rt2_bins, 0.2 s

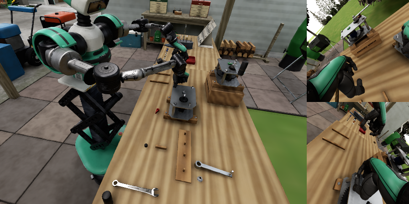R 542 96 960, 0 0 -100, 8 100 0, 2, tips 18 34 106, 18 58 108, 7 44 71, -10 41 64, -21 40 58. L 501 300 1023, 0 0 -100, -97 -26 0, 16, tips 17 -25 106, 17 -68 107, 6 -43 74, -10 -40 66, -21 -39 60. Base. Camera 662 -687 1447, -24 74 -62, 93 35 5

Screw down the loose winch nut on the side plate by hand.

0 128 128 128 128 128 128 238 128 125 129 128 133 129 128 128 128 128 128 128 128 128 128 128 128 128 128 128 128 212 128 128 128 128 128 128 128 128 128 128 128 128 128 128 128 128 128 128
